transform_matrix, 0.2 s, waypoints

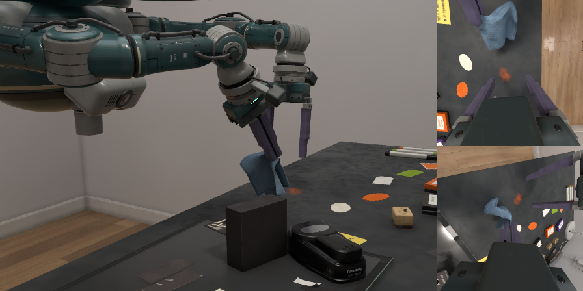R 395 171 111, 5 55 -83, 40 75 52, 2. L 354 292 88, 0 -14 -99, -100 0 0, 69. Camera 826 -584 300, -58 79 -20, 81 59 -3
right matrix: -0.914 0.402 0.055 0.395 0.363 0.750 0.553 0.171 0.181 0.525 -0.832 0.111; gripper: 0.002
left matrix: 0.002 -1.000 -0.002 0.354 -0.991 -0.002 -0.135 0.292 0.135 0.002 -0.991 0.088; gripper: 0.069

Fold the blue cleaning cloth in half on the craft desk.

right matrix: -0.940 0.325 0.107 0.389 0.314 0.694 0.648 0.179 0.136 0.643 -0.754 0.110; gripper: 0.003
left matrix: 0.002 -1.000 -0.002 0.354 -0.991 -0.002 -0.134 0.292 0.134 0.003 -0.991 0.088
